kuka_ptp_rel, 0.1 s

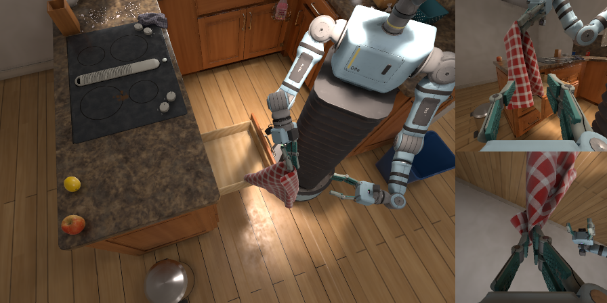R joints 37 7 109 42 -105 -46, 509 -114 1153, 50 55 -67, -86 43 -28, 7. L joints 23 13 52 103 -88 75, 437 86 1000, 17 -98 0, -98 -17 0, 60. Torso joints 472. Camera 923 -159 1970, -39 -20 -90, -45 89 0

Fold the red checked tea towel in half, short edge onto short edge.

R: GRIP(5.1)
